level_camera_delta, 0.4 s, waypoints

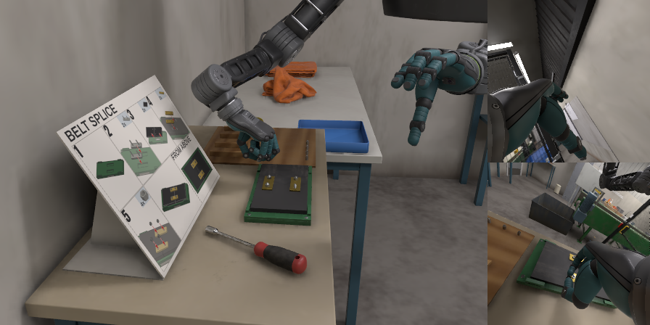R 30 426 996, 4 100 5, 93 -2 -36, 0, tips 18 35 106, 19 55 108, 7 44 63, -10 43 56. L 224 179 588, -54 57 -61, 38 82 42, 96, tips 15 12 123, 21 -106 124, 4 -106 125, -13 -107 122. Base. Camera 479, -1 39 92, 100 2 0

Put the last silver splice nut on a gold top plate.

R566501433502446498499t500504498i501495498m500500500r500500500 L500500500500500500500t500500500i500500500m500500500 B500500500
